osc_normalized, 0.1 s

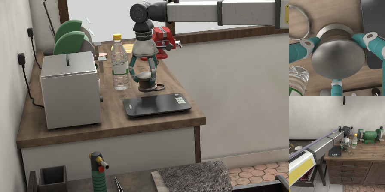R 793 177 70, 0 0 -100, 0 100 0, 52, tips 0 -33 145, 31 13 146, -31 18 147. Camera -225 1534 598, 57 -75 -33, -81 -59 -7

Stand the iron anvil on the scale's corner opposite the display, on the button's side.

[-0.025, 0.141, 0.000, 0.000, 0.000, 0.000, 0.47, 0.000, 0.000, 0.000, 0.000, 0.000, 0.000, 0.000, 0.000, 0.000]
